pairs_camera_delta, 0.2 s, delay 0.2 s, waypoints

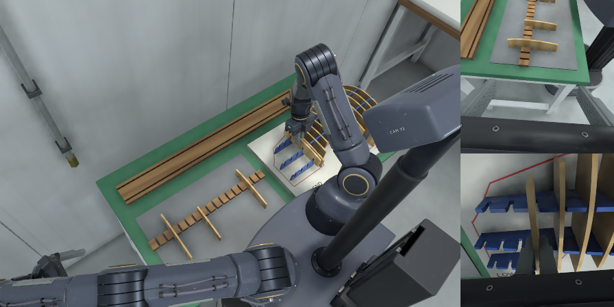R 271 -49 1400, 10 72 69, 79 -48 38, 5. L -375 313 948, 57 -1 82, 61 67 -42, 110. Base. Camera 1191, 5 -56 -83

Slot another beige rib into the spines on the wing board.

R: position x=+0 y=+3 z=+6 rotation rx=+0.0 ry=+0.4 rz=-0.2 grip=-5 | L: position x=+0 y=-1 z=+0 rotation rx=-0.3 ry=-0.7 rz=+0.3 | base forward=+1 left=+0 turn_left=+0.0
